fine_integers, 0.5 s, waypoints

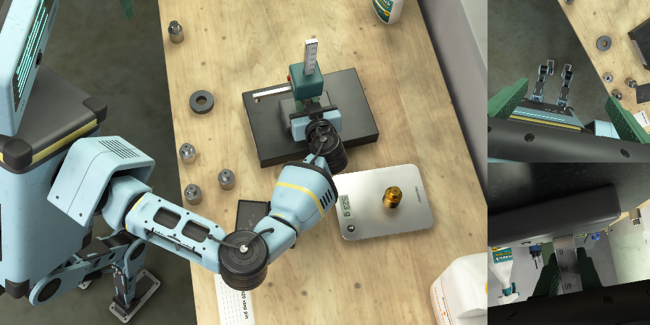R 545 -443 113, 61 69 -40, -75 66 0, 25. L 363 -57 398, 0 0 -100, 0 -100 0, 110. Camera -136 -826 1429, 32 28 -91, 59 -81 -4
54452,-44311,11332,-8372,18483,5413,2493,36252,-5702,39816,31415,25,-21,11000

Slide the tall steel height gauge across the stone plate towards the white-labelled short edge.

49226,-39980,11821,-8481,18277,5367,0,36145,-5599,39848,31408,23,4,11000
